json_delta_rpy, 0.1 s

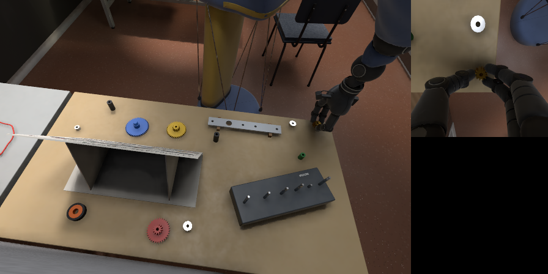R 565 -406 853, 0 0 -100, -43 90 0, 15, tips 0 -19 176, 15 20 178, -15 17 178. Base. Camera 465 -1059 1472, -29 45 -85, 80 59 4

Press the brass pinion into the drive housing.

{"arm": {"position": {"x": 0.1, "y": -1.7, "z": 12.1}, "rotation": {"roll": 0.0, "pitch": 0.0, "yaw": 0.3}, "grip": 0.00}}
